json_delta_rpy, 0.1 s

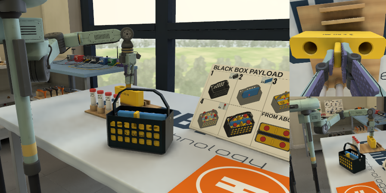R 765 -3 150, 0 0 -100, -20 -98 0, 11. Base. Camera -305 -938 414, 77 59 -24, 61 -79 -1

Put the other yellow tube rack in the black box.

{"arm": {"position": {"x": -8.2, "y": -8.6, "z": 14.6}, "grip": 0.05}}
